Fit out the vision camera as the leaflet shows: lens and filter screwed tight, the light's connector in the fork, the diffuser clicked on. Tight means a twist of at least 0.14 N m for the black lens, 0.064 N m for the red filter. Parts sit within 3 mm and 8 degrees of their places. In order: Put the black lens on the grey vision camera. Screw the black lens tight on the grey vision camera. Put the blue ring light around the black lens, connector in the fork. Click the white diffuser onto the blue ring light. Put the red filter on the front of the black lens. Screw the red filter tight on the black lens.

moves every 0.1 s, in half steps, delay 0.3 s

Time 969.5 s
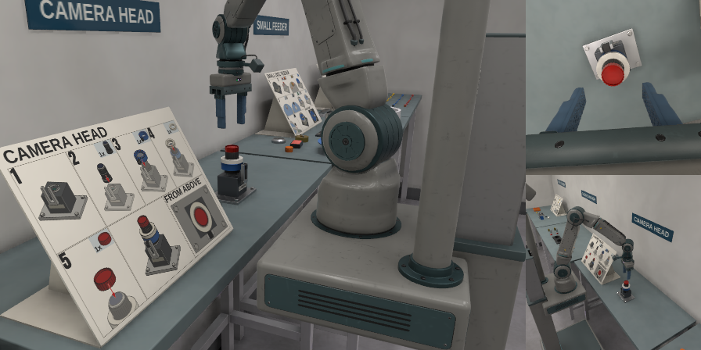C518 R482554528500600500441500419066e519452462

R500500500
hold
hold
hold
hold
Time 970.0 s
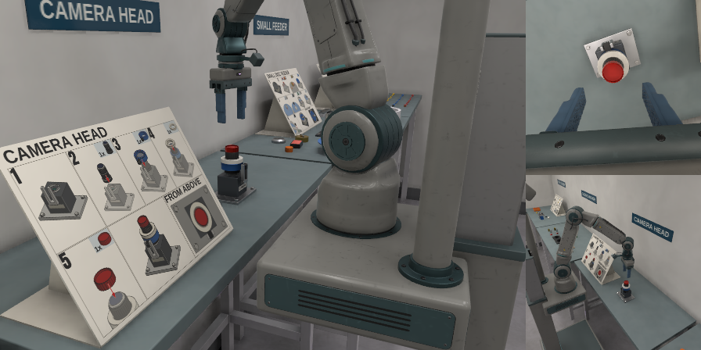C518 R482552528501600500441500419066e520452461

hold
hold
hold
hold
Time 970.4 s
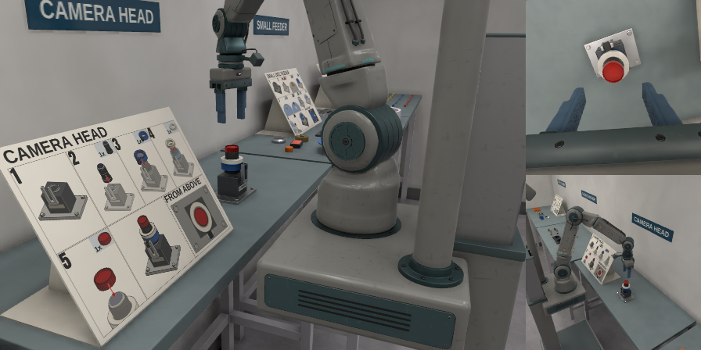C518 R482552528501600500441500419066e520452461

hold
hold
hold
hold
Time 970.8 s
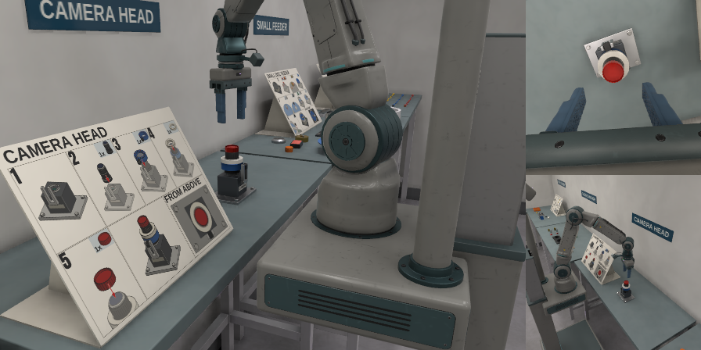C518 R482552528501600500441500419066e520452461

done
